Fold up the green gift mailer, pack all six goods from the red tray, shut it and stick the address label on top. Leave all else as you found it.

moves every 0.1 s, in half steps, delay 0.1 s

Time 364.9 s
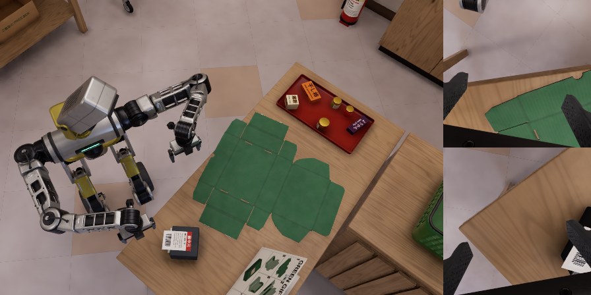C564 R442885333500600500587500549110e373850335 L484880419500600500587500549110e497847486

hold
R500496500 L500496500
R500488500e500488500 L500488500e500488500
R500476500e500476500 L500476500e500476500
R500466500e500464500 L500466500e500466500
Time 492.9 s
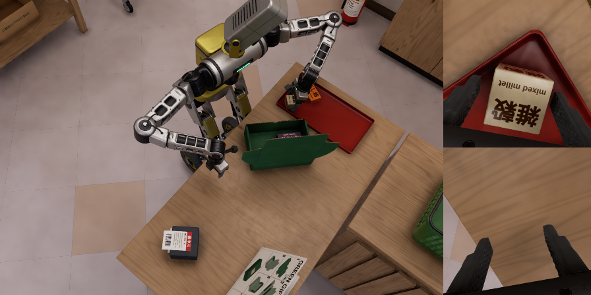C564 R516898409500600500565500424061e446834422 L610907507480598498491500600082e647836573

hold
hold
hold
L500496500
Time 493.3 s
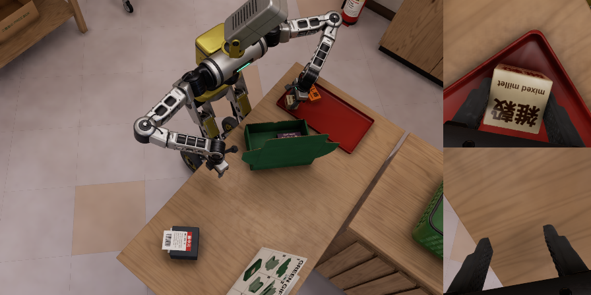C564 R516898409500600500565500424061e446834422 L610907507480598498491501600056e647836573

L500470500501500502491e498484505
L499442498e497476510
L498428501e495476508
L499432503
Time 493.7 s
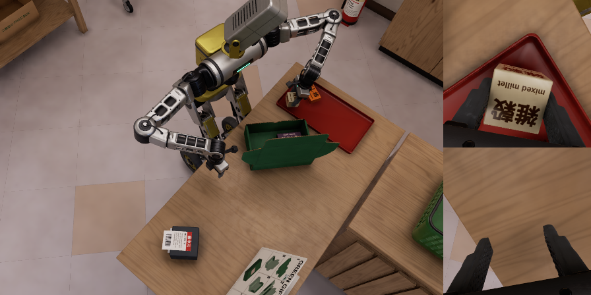C564 R516898409500600500565500424061e446834422 L610899507479598498491500600056e646833574

L501458502
hold
hold
L500500500
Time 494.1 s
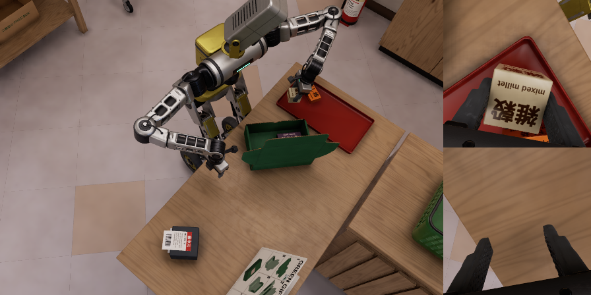C564 R516898409500600500565501424061e446834422 L610892508479598498491500600056e646831576

L500494496
L501466476
L505440451
L505452423500498500500
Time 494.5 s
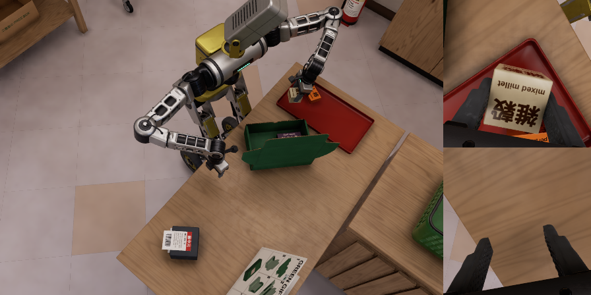C564 R516898409500600500565500424061e446834422 L610887504479598498491500600056e646829574

L505478402
L504496393500498500500e503474396
L502500394
L502500394497498499500
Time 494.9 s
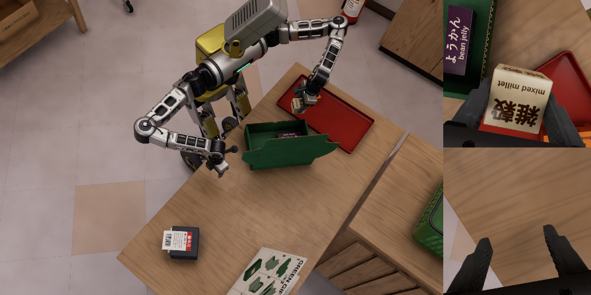C564 R516899409500600500565501424061e446834422 L611882483479598498490500600056e648823554

L504502393497496499500
L505502391
L505502391
L507510395500498500500
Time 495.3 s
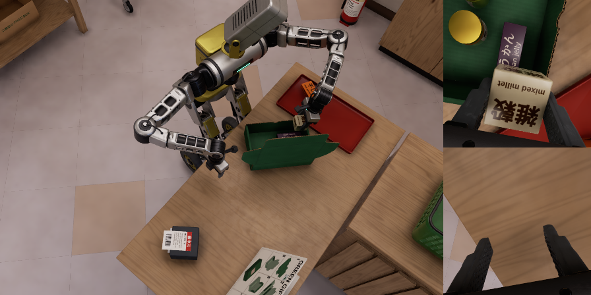C564 R516898409500600500565500424061e446834422 L612883460479598498488500599056e645823533

L510522404
L510548425497498499500
L507572452497498499500e481532460
L506584476
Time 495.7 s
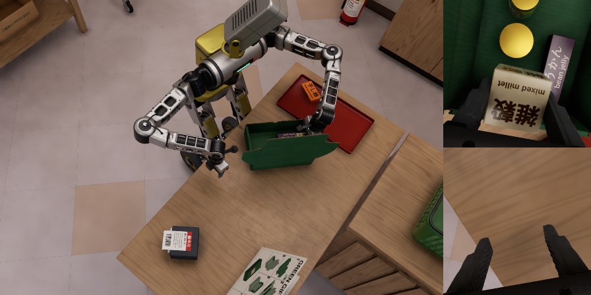C564 R516899409500600500565500424061e446834422 L613890442479598498487500599056e638827515

L503580492
L501562502
L498540501
L498522501
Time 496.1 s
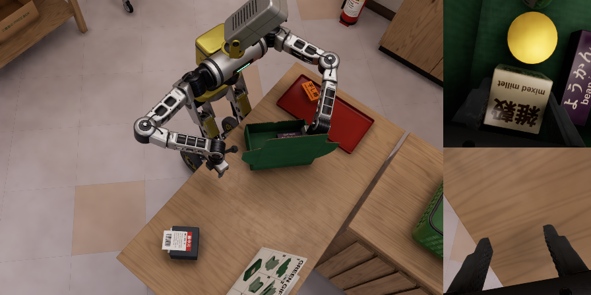C564 R516898409500600500565500424061e446834422 L614905440479598497487500599056e636835511

L498512501500500500515
L501504502500500500508
L501500502
hold
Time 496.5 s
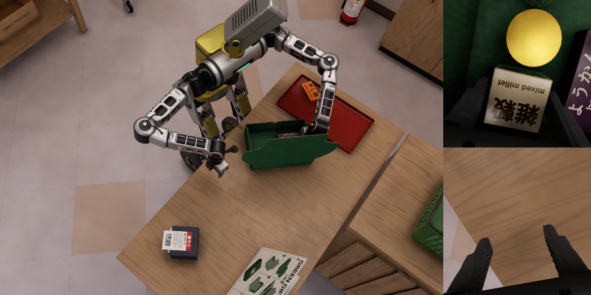C564 R516898409500600500565500424061e446834422 L613907440479598497487500599064e636836511

hold
hold
L501454502
L503410507499502498500
L510402531499516496500
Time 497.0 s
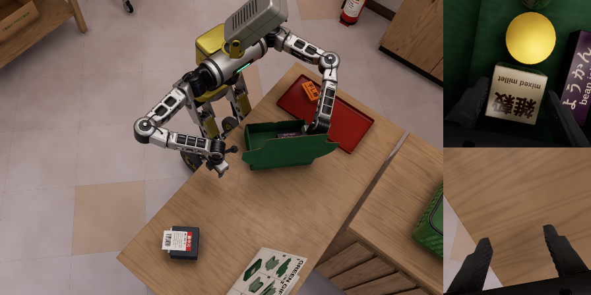C564 R516899409500600500565501424061e446834422 L614901441480598497487501599064e637835512

L518424557499532496508
L524458581496540495500
L530486594496544495506
L530502602498546494500e533490590
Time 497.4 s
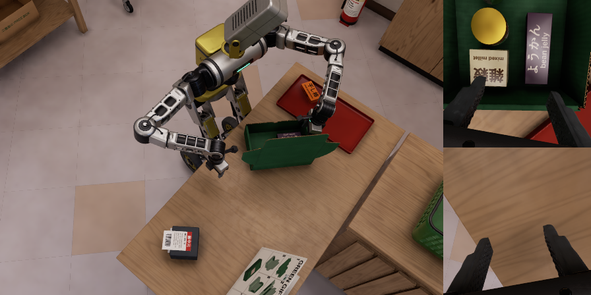C564 R516899409500600500565500424061e446834422 L617887454483599499510503599078e642826523

L527504605497546493505
L526504606497544493500
L528502607498544494500
L532502606500544494500
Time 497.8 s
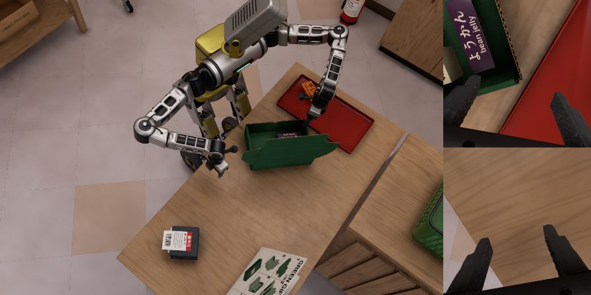C564 R516898409500600500565500424061e446834422 L623888477488599501542505590083e648825543

L533502603497546493500
L532502601497546493500
L530504602498544494504
L529506603498544494500
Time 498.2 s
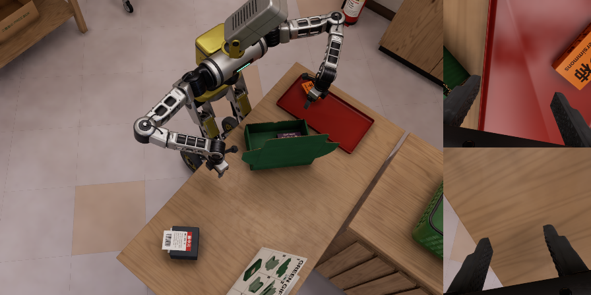C564 R516898409500600500565501424061e446834422 L630888499494600501570504571083e648829566

L528510601497544493497
L525528589499544492500
L523544571500542494500
L513534540499526496500
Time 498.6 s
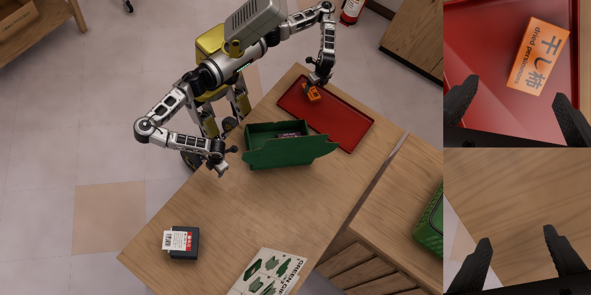C564 R516898409500600500565500424061e446834422 L636892519499600500589501545087e641835589

L505512513
hold
L500500500502500499500
L500500500
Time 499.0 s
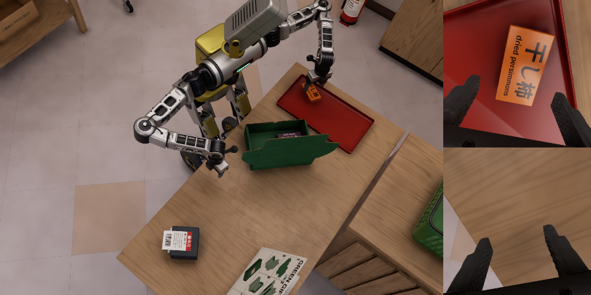C564 R516898409500600500565500424061e446834422 L637895522500600499593500538084e638838594

hold
hold
L500530506
L499558513
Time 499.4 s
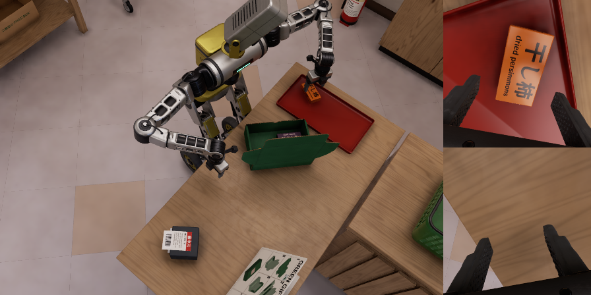C564 R516898409500600500565500424061e446834422 L637895522500600500593500538084e638837594

L498570511
L500566504
L501548502
L501526502
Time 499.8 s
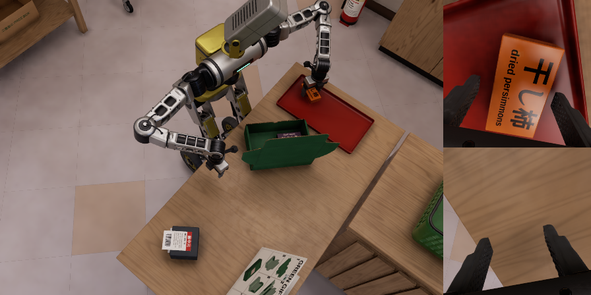C564 R516898409500600500565500424061e446834422 L637910524500600500593500538084e638839595

hold
hold
L500500500500500500467
hold
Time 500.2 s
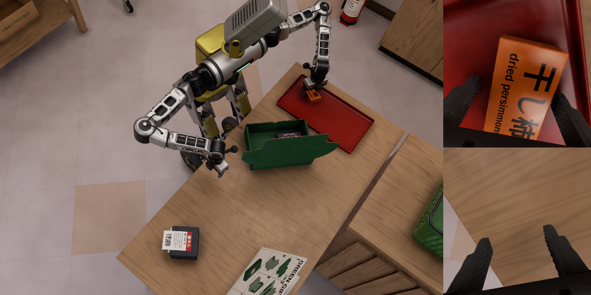C564 R516898409500600500565500424061e446834422 L637912524500600500593500538084e638840594

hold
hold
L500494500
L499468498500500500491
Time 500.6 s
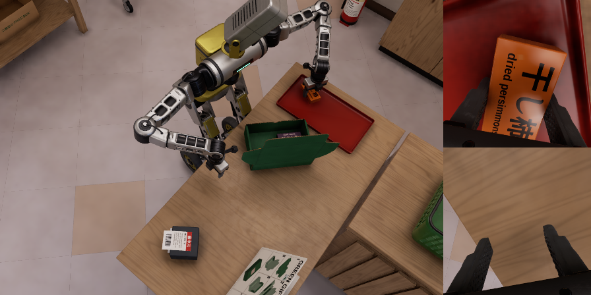C564 R516898409500600500565500424061e446834422 L637912524500600500593500538058e638840594

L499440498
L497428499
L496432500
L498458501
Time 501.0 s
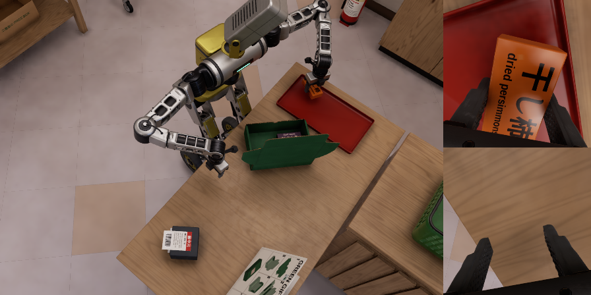C564 R516898409500600500565500424061e446834422 L636900524500600500593500538058e637839596

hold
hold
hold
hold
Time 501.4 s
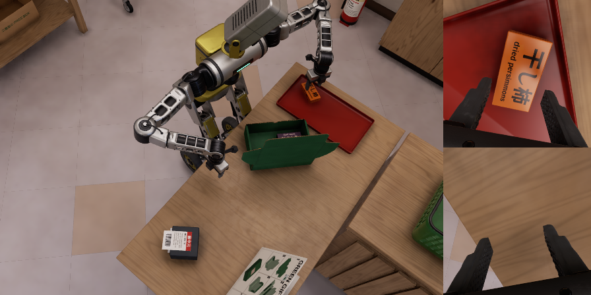C564 R516898409500600500565500424061e446834422 L636896524500600500593500538059e636838596

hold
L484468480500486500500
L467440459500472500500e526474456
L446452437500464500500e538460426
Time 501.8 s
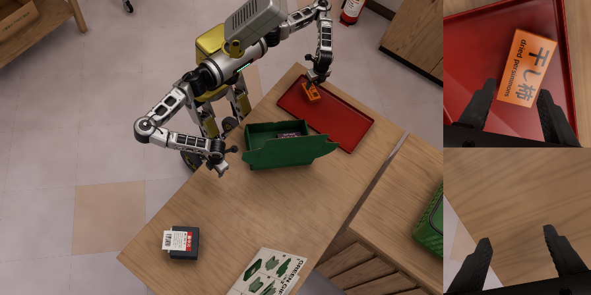C564 R516898409500600500565500424061e446834422 L634892521500600500590500544049e637838595

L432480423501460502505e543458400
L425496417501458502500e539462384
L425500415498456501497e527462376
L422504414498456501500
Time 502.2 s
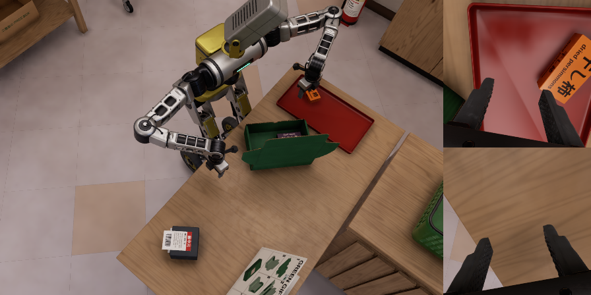C564 R516898409500600500565500424061e446834422 L620887505500600500573500568054e646829575

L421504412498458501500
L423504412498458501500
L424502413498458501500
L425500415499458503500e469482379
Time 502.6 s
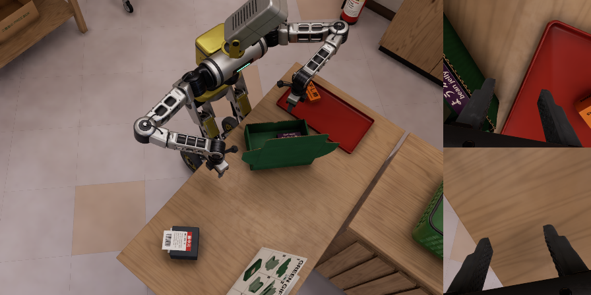C564 R516898409500600500565500424061e446834422 L604888487501600500548499588051e648823546

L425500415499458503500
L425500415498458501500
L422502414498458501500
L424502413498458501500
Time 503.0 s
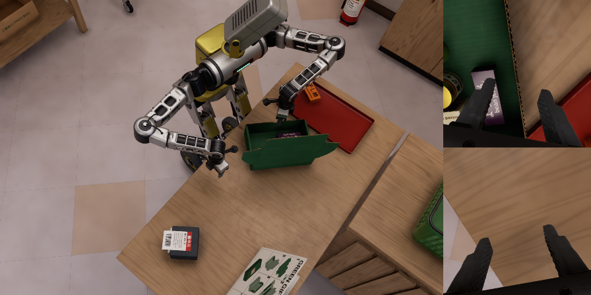C564 R516898409500600500565500424061e446834422 L588888469501600500519500598051e639820521

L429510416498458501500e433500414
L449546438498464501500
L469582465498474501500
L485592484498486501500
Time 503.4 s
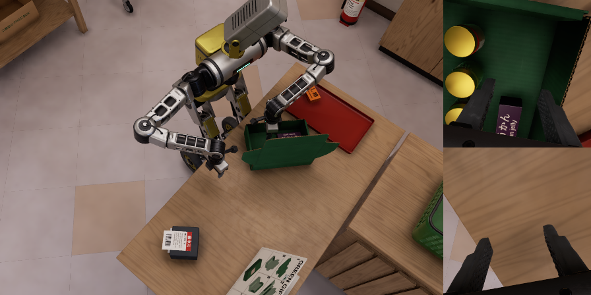C564 R516899409500600500565500424061e446834422 L574894454501600501491500600051e626821502

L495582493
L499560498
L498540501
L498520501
